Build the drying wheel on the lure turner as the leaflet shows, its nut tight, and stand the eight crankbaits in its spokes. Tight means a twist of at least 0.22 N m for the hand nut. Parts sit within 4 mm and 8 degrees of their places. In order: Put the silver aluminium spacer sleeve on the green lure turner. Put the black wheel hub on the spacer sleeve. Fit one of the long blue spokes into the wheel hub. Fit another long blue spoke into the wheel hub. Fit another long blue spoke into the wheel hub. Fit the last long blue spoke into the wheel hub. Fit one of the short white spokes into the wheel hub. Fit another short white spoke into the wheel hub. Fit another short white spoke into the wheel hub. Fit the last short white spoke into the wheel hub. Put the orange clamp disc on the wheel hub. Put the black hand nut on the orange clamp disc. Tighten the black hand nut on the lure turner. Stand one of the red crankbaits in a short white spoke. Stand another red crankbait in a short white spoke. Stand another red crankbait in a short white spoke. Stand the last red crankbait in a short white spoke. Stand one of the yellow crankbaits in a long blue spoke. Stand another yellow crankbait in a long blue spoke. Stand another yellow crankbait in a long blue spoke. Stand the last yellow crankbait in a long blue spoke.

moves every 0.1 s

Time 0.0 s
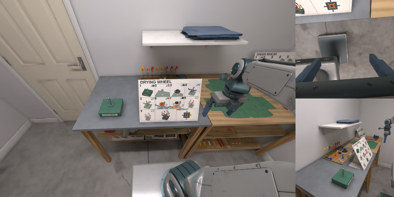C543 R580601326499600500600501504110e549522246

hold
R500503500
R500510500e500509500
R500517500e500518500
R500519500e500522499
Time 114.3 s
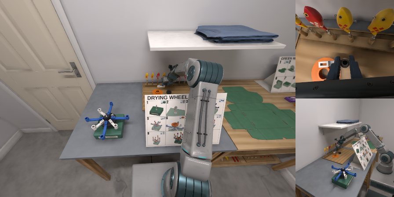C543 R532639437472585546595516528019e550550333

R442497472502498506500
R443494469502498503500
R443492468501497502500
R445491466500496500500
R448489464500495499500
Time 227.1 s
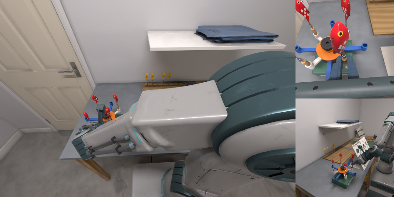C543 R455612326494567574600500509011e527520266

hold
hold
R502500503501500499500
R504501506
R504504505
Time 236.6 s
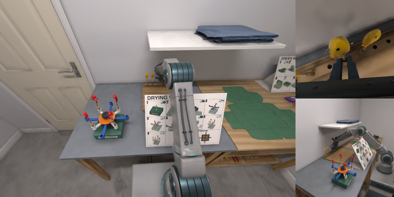C543 R534635449523579557595495470011e528552337

R479502471494487487500
R472506464491483484500e486484483
R467508460489481483500
R465508460486479483500
R463508461485478483500
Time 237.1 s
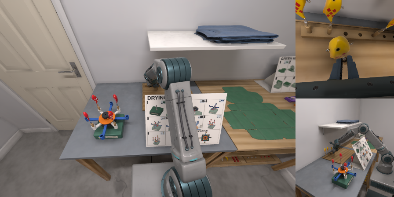C543 R518638429527582550593464508011e521545328

R464507464484478484500
R464506465483477486500
R465504467482477488500
R465502468482477490500
R465501470482476491500
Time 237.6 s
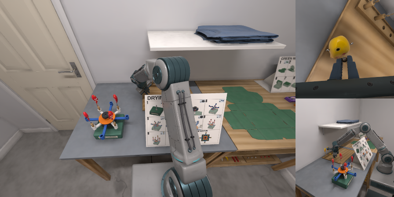C543 R498641411528589536568455558011e517542325

R466499472481476492500
R466498474481476494500
R467497475481476496500
R468495475482475498500
R469493476482475499500
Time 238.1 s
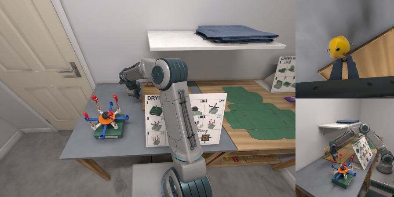C543 R482639399525595518533474591011e516544326

R469491478481475500500
R469490479481475502500
R471489480482475504500
R472486481482475506500
R472484481483475508500
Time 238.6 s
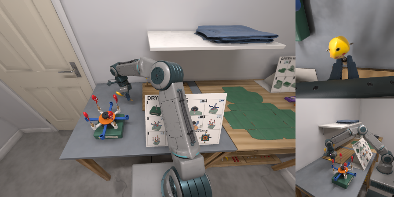C543 R465633387517598495487508599011e516549332

R473483482483476509500
R475481483484476511500
R476480484484476513500
R477478485485477514500
R478476486486477516500
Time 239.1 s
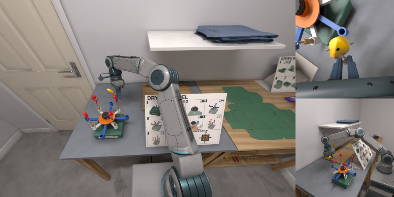C543 R450621378502595468438526574011e515556338

R480474487487478518500
R482473487487479519500
R484473488488481519500
R487475490490483519500
R491479492493487517500e505511508
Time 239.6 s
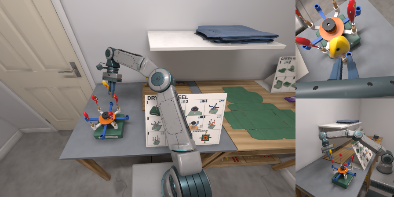C543 R442607372486584447410511541011e515563343

R494486494494490514500
R497495496496493510500
R498501497498496506500
R500502498499499503500
hold
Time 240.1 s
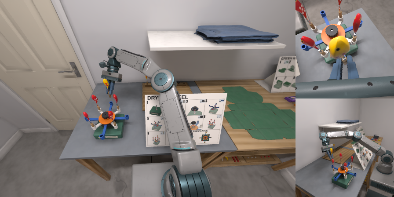C543 R441605370479579442406500533011e517566345

R500500500500500500500
hold
hold
Re496494496
Re492488491
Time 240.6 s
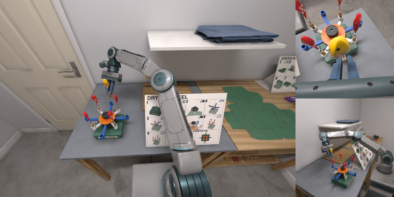C543 R440605370480578441406500533011e517565344

Re490486489
R500500500e489488489
Re489489489
Re488490489
Re487491489
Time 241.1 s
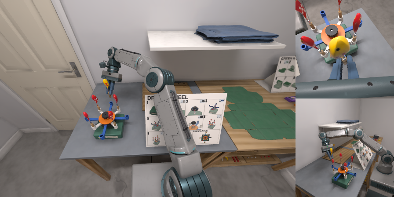C543 R440605370479578442406500533011e511559339

Re487492489
Re487493489
Re486494490
R500500500500499500500e486496490
Re487497491
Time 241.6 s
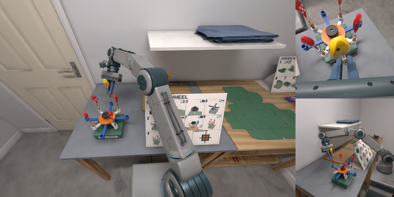C543 R440605370480578441405500533011e504555333

hold
hold
hold
R501504499
R501508499
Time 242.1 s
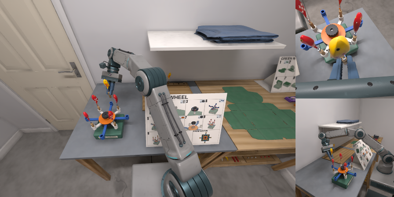C543 R441606370480578441405500533011e502555332

R501512500
R501515500501500499500
R500513499
R500509499
R501505500
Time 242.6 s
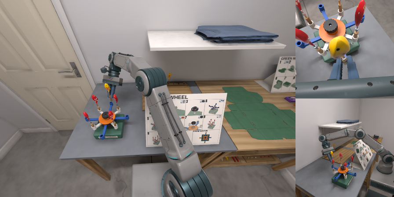C543 R441612370480579442405500533011e502555332

hold
hold
hold
R497500497
R494501495499500501500
R495502495
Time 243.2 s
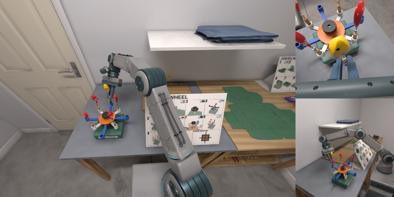C543 R439613369480579441405500533011e502555332

R498503498499500500500
R500503499
R500504500
R501504500
R501504500
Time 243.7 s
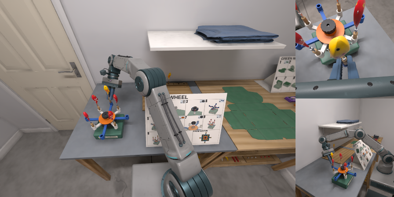C543 R439615368480578441405500532011e501556332

R500506500
R500508500
R500508500
R500507500
R500506500
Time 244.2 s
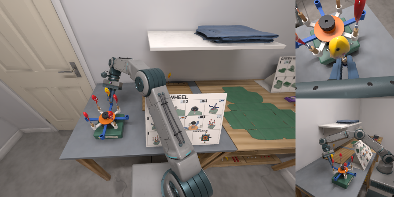C543 R439618368480578441405500533011e501556333

R500505500
hold
hold
R500501500500500500514
R500501500500500500511
hold
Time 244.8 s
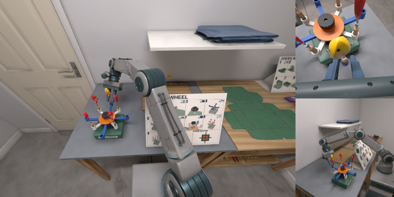C543 R439620368480578441405500532025e501557333

hold
R501499500
R502495505
R504490510
R506486516
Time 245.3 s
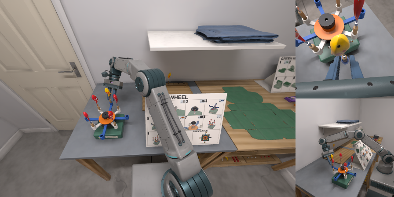C543 R440618370480578441405500533022e501558334

R507485518500501500500
R507492516502504498500
R507503513504507496500
R509514511506512494500
R512523512508517493500e505482488
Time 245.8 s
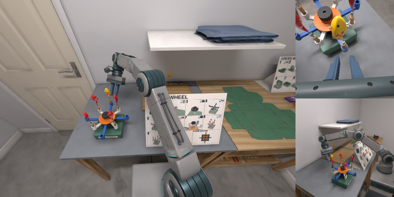C543 R444617378478582447410503543022e503558335

R517528514510520493500
R520531515511523494500
R523531517512525495500
R526528519512525497500
R528525521511525498500
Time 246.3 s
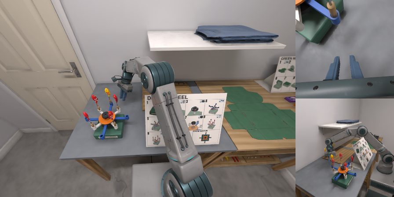C543 R455633387471592476436500577022e508547327

R530523523510526500506
R531520524509526502500
R534516527508526503496
R536513529507526505500
R538510531507526507500e516497501
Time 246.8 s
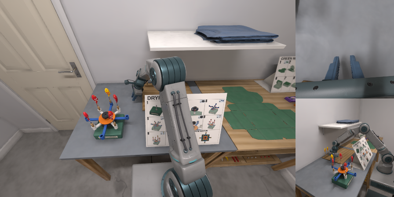C543 R470643399464593504475487596024e516543325

R539505532506526508500
R540502534505525509500
R541498537503525511500
R542494538502525512500
R542490540501525513500
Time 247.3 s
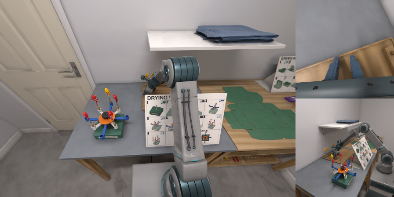C543 R494644419456584533530479593024e528544328

R542487542499524514500
R539485542498522514500
R533484540497520513500
R525487534497517511500e505514513
R518492529497513509500
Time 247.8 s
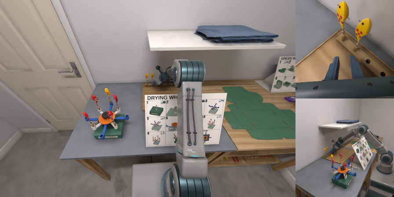C543 R514636440454575548567495574024e536551335

R508497521498508505500
R503502514499504503500
R499502507500502501500
hold
hold
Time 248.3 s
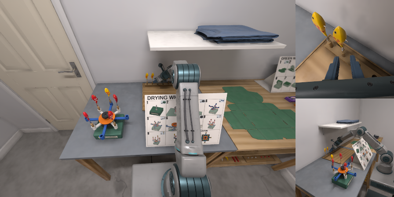C543 R516636447454573550573500568024e536555339

hold
hold
hold
R496505503
R492509507
R489513509
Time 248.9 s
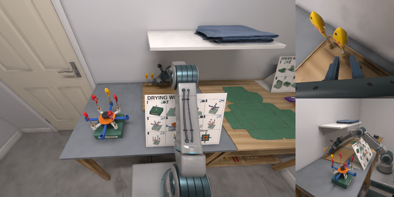C543 R514638449454573550573500568024e535557341

R490513509
R492511507
R495508505
R498504502
R499501501
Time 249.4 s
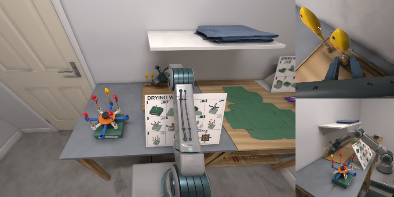C543 R510643452454573550573500568024e534561344

hold
R500499500500499500483
hold
hold
R500500500
R500499500
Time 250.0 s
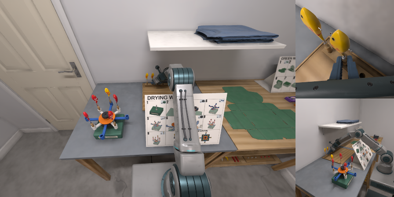C543 R510643452453573550573500568011e534562344

R500495500
R500489500
R500484500
R500482500
R500489499
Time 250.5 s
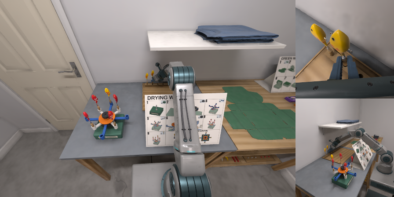C543 R510637452454573550573500568011e533559342

R500496499
hold
hold
R499495495500502501500
R496491489500504500500
R491487477499507500500
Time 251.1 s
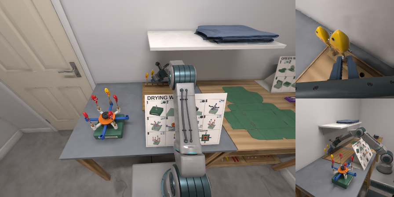C543 R510634450455573551575500566011e533555340

R486487466498510500500
R481484456497513500500
R477481450496515500500
R474478449495517501500
R473475450495517501500
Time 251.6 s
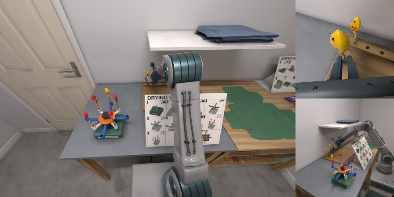C543 R499625427467576557589504546011e523536318

R473474453495516501500
R473473455496515501500e477480450
R473472458496515500500e484484454
R472472461496515500500e490488458
R471471462496515500500e495490463
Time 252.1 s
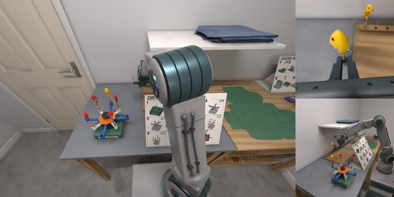C543 R484611403483580558598508518011e513526292

R471470463496516500500e500492467
R470468462497516500500
R468467462497517500500
R465466461497517500500
R463466462498518499500
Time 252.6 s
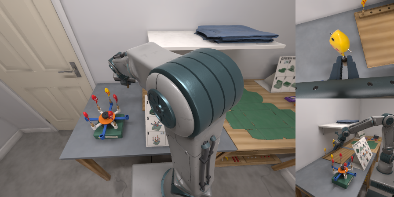C543 R467594382499583556599509489011e513523277

R462466462498518498500
R460468462499518498500
R458470462500518497500
R456474462500518497500
R453480462501518496500
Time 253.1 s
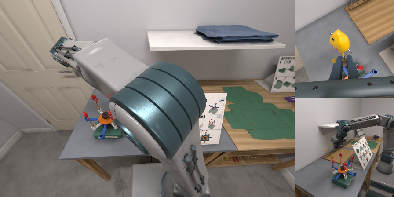C543 R446578362519584551590505457011e499526273

R452487463502518495500
R452497464503517495500
R454510468504515494500
R459523473504513494500
R465537478504510495500
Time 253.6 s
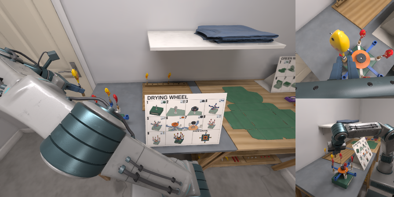C543 R421579345541578547574501433011e472543272

R473547483503508496500
R482551488503505497500
R488550493502503498500
R493542496
R497533498500501500500
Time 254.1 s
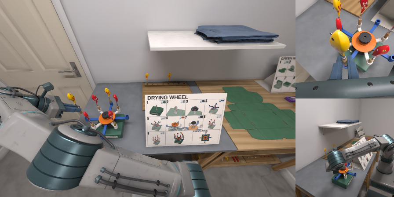C543 R412604339550573546568500427011e459556270

R499523500
R500514500
R500506500
hold
hold
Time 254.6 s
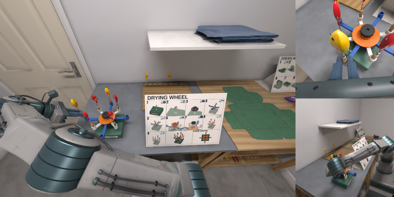C543 R411612339550573546568500426011e458557269

hold
hold
hold
R501500500
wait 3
R503500502
R505501504
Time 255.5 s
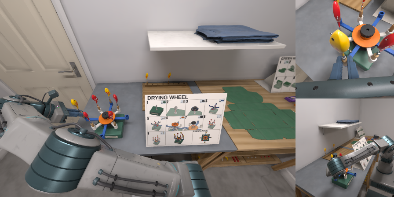C543 R412612339550574546568500426011e458557269

R504503504500500499500
R502505502e497503497
R501506500
R501504499
R500504500
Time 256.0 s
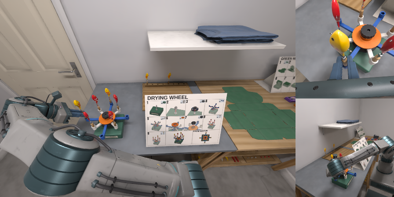C543 R413614340551573546568499426011e458558268

R500505500
R500506500
R500507500
R500508500
R500508499
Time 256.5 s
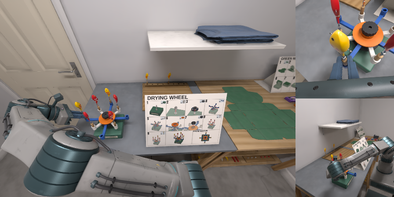C543 R413617340551573546568499426011e457559268

R500506499
R500505500
hold
hold
hold
R500500500500500500515
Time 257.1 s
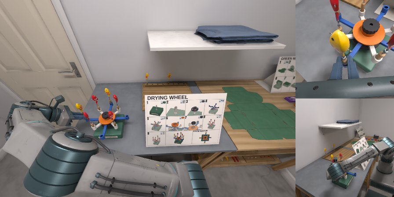C543 R413620340551573546568499426011e456559268

R500500500500500500510
hold
hold
R499497498
R495493494
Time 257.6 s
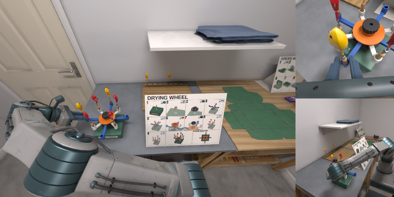C543 R413620340551573546568499426021e456559268

R488486488
R482478483
R478469481499499500500
R477461483499498500500
R481457490498496500500
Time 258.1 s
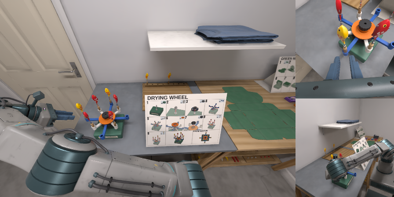C543 R403606331550573546569499428021e454563269

R488457500497493500500
R499459512497489500500
R508461523497486500500
R518466532497484500503
R526473541497481500500
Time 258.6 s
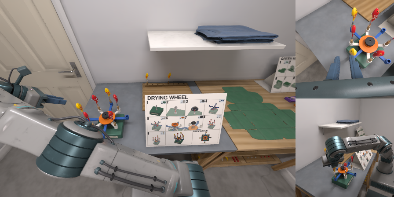C543 R403585339539576551583495444022e459556274

R534481546498478500500
R539488547499478499500
R540497547500478499500
R541503546501478499500
R542507544502479499500
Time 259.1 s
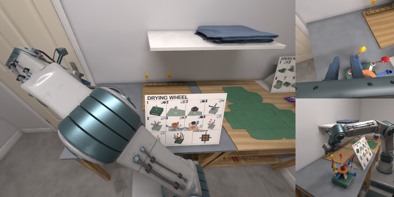C543 R423580364517577561598493481024e483535275

R543511543502480498500
R542515542502481498500
R543518541503482498500
R543519539504482499500
R542521539504483499500
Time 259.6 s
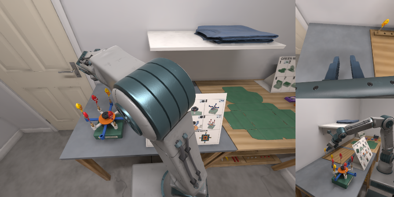C543 R446588386496574567598490516024e502526280

R542523538503484498500
R542525537503484498500
R540524535503486499500
R535521530503488500500e513503522
R530521527502489500500e513504523
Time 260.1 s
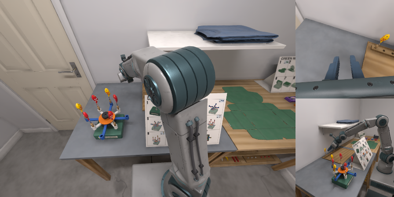C543 R466600403481571568591486540024e511526290

R527520525502490499500e519505527
R528519525502491499500e525505530
R527519523501491500500e528507530
R527520524501491500500e532510533
R529523527500491500500e537514537
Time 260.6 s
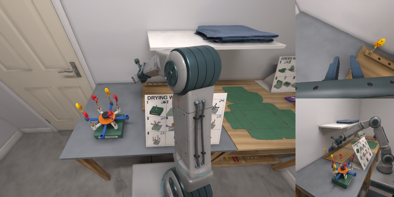C543 R482611418468569565581485556024e525529306

R532524531500490501500e542519540
R534527534499489502500e543526543
R535529537497489503500
R531530537495490503500
R526528534494491503500
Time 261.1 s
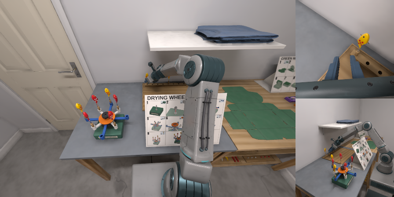C543 R498626436454570555570491571024e544544328

R517524529493493502500
R510519524494496502500
R502515517496498501500
R499510510498499501500
R498505505499500500500
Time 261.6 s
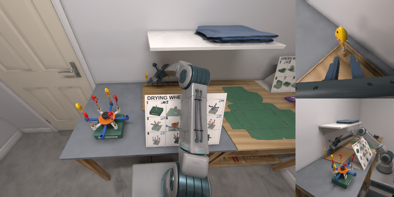C543 R503636447448573544564500577024e546559341

hold
hold
hold
R496504502
R492508505
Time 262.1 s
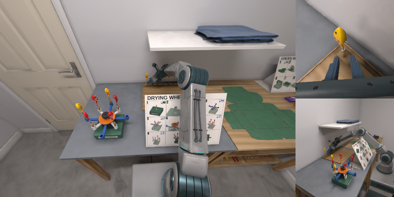C543 R502637448448573544564500577024e545560342

R490513507
R490513508
R492511507
R494507505
R498504502
